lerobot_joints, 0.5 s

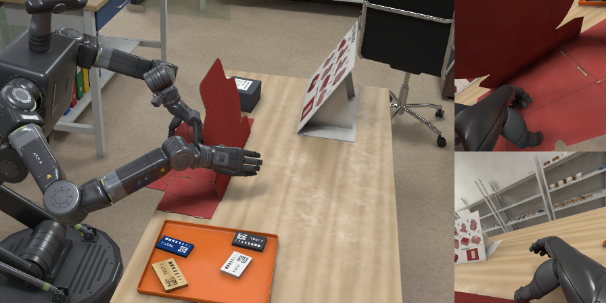R joints 66 43 -40 89 67 -42 61, 688 -168 104, 25 82 -51, 97 -24 8, 86, tips 15 -3 125, 21 97 126, 4 100 125, -13 101 121, -28 100 105. L joints 80 17 -64 109 43 -105 74, 500 1 21, -10 -5 -99, -99 0 10, 63, tips 15 -8 124, 21 -88 125, 4 -83 125, -13 -85 122, -28 -88 109. Torso joints 154. Base. Camera 786 -1613 1017, -8 84 -53, 99 12 4
{"right_j1.pos": 65.6, "right_j2.pos": 42.6, "right_j3.pos": -40.0, "right_j4.pos": 89.0, "right_j5.pos": 67.0, "right_j6.pos": -41.9, "right_j7.pos": 61.4, "right_grip.pos": 90, "right_thumb_x.pos": 15.4, "right_thumb_y.pos": -2.9, "right_thumb_z.pos": 124.8, "right_index_x.pos": 21.0, "right_index_y.pos": 96.5, "right_index_z.pos": 125.6, "right_middle_x.pos": 4.0, "right_middle_y.pos": 100.4, "right_middle_z.pos": 125.4, "right_ring_x.pos": -12.5, "right_ring_y.pos": 101.2, "right_ring_z.pos": 121.5, "right_little_x.pos": -27.9, "right_little_y.pos": 100.2, "right_little_z.pos": 104.5, "left_j1.pos": 79.6, "left_j2.pos": 17.1, "left_j3.pos": -64.3, "left_j4.pos": 109.3, "left_j5.pos": 42.6, "left_j6.pos": -105.0, "left_j7.pos": 74.5, "left_grip.pos": 65, "left_thumb_x.pos": 15.0, "left_thumb_y.pos": -8.1, "left_thumb_z.pos": 124.3, "left_index_x.pos": 21.0, "left_index_y.pos": -87.9, "left_index_z.pos": 125.3, "left_middle_x.pos": 4.1, "left_middle_y.pos": -83.5, "left_middle_z.pos": 124.7, "left_ring_x.pos": -12.5, "left_ring_y.pos": -85.3, "left_ring_z.pos": 121.9, "left_little_x.pos": -27.7, "left_little_y.pos": -87.9, "left_little_z.pos": 109.3, "t1.pos": 154.3, "forward.pos": 0.0, "left.pos": 0.0, "turn_left.pos": 0.0}

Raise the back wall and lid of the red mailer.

{"right_j1.pos": 75.8, "right_j2.pos": 35.5, "right_j3.pos": -42.2, "right_j4.pos": 69.3, "right_j5.pos": 67.4, "right_j6.pos": -47.7, "right_j7.pos": 55.5, "right_grip.pos": 75, "right_thumb_x.pos": 15.2, "right_thumb_y.pos": 3.7, "right_thumb_z.pos": 124.6, "right_index_x.pos": 21.0, "right_index_y.pos": 89.1, "right_index_z.pos": 125.6, "right_middle_x.pos": 4.0, "right_middle_y.pos": 90.9, "right_middle_z.pos": 125.4, "right_ring_x.pos": -12.5, "right_ring_y.pos": 91.5, "right_ring_z.pos": 121.5, "right_little_x.pos": -27.9, "right_little_y.pos": 96.6, "right_little_z.pos": 106.6, "left_j1.pos": 79.0, "left_j2.pos": 17.2, "left_j3.pos": -64.4, "left_j4.pos": 108.7, "left_j5.pos": 43.0, "left_j6.pos": -104.6, "left_j7.pos": 74.3, "left_grip.pos": 70, "left_thumb_x.pos": 15.7, "left_thumb_y.pos": -7.5, "left_thumb_z.pos": 124.4, "left_index_x.pos": 21.0, "left_index_y.pos": -85.9, "left_index_z.pos": 124.9, "left_middle_x.pos": 4.1, "left_middle_y.pos": -95.7, "left_middle_z.pos": 126.6, "left_ring_x.pos": -12.5, "left_ring_y.pos": -85.0, "left_ring_z.pos": 121.8, "left_little_x.pos": -27.6, "left_little_y.pos": -87.9, "left_little_z.pos": 109.3, "t1.pos": 153.9, "forward.pos": 0.1, "left.pos": 0.0, "turn_left.pos": 0.0}
